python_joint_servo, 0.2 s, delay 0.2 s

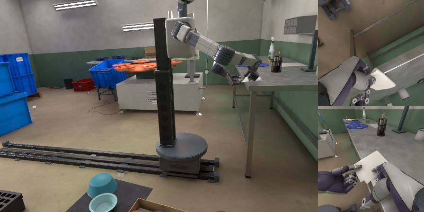R joints 60 31 -83 85 101 -42 0, 501 13 813, -45 35 -83, 66 75 -4, 71, tips 15 -12 123, 16 103 125, 6 44 74, -10 40 67, -21 39 60. L joints 48 27 -99 112 -8 -94 -73, 486 96 802, 98 19 0, -1 3 100, 0, tips 16 -40 123, 17 -54 124, 7 -44 65, -10 -42 57, -22 -41 52. Torso joints 687. Base. Camera 302 -1618 1146, -27 91 -30, 96 26 -7
right.servo_j([1.053, 0.548, -1.457, 1.484, 1.757, -0.739, -0.003])
right.gripper.move(0.071)
right.move_thumb(0.015, -0.012, 0.123)
right.move_index(0.016, 0.103, 0.125)
right.move_middle(0.006, 0.044, 0.074)
right.move_ring(-0.010, 0.040, 0.067)
right.move_little(-0.021, 0.039, 0.060)
left.servo_j([0.830, 0.467, -1.737, 1.957, -0.142, -1.642, -1.269])
left.gripper.move(0.000)
left.move_thumb(0.016, -0.040, 0.123)
left.move_index(0.017, -0.054, 0.124)
left.move_middle(0.007, -0.044, 0.065)
left.move_ring(-0.010, -0.042, 0.057)
left.move_little(-0.022, -0.041, 0.052)
torso.move(0.687)
base.move(0.000, 0.000, 0.000)

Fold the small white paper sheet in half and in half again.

right.servo_j([1.055, 0.547, -1.450, 1.462, 1.768, -0.755, -0.018])
right.move_index(0.013, 0.105, 0.124)
right.move_middle(0.006, 0.044, 0.075)
right.move_ring(-0.010, 0.040, 0.066)
right.move_little(-0.022, 0.039, 0.060)
left.move_thumb(0.015, -0.042, 0.123)
left.move_index(0.016, -0.052, 0.125)
left.move_ring(-0.010, -0.042, 0.058)
left.move_little(-0.021, -0.041, 0.052)
